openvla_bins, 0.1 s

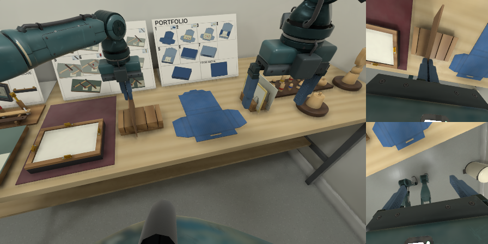R 196 -47 379, 0 71 70, 99 -7 7, 110. L -180 -87 574, 0 71 70, 97 -17 17, 2. Base. Camera 488, 0 -71 -70

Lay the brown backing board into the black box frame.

128 128 128 128 128 128 255 126 123 121 129 128 132 0 128 128 128
